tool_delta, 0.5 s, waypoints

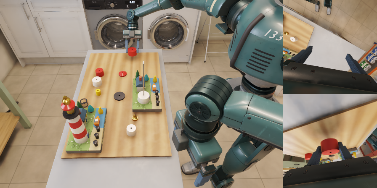R -63 681 1022, -3 78 -62, 100 0 -6, 54. L 108 446 218, 0 100 0, 27 0 -96, 110. Base. Camera 1595, -1 72 69, 100 1 0

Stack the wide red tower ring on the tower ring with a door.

R303537489505500508490 L500500500 B500500500
